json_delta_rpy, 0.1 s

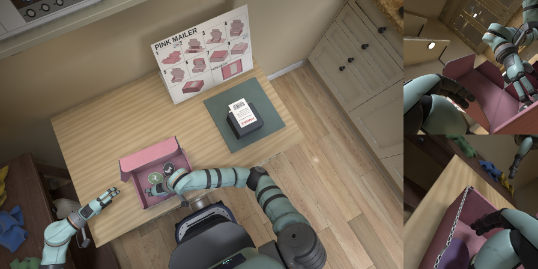R 376 74 916, 0 0 -100, 31 95 0, 81, tips 13 -10 103, 18 89 104, 3 90 105. L 428 231 1009, 21 -63 -74, -23 71 -67, 55, tips 12 -6 105, 18 -74 106, 3 -73 106. Base. Camera 262 -54 1940, 24 -12 -96, -45 -89 0

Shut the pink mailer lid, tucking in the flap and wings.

{"right": {"position": {"x": -0.4, "y": -0.5, "z": 13.1}}, "left": {"grip": 0.91}}
